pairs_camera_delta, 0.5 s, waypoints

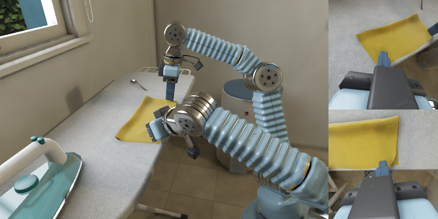R 20 -48 818, -7 87 48, 14 -47 87, 0. L -34 64 655, -45 25 86, 80 -32 51, 0. Camera 1279, -4 -87 -49

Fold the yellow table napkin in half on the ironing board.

R: position x=-3 y=+20 z=+8 rotation rx=+1.0 ry=+5.6 rz=-0.6 grip=+1 | L: position x=-1 y=+5 z=+6 rotation rx=+0.0 ry=-0.1 rz=+0.0
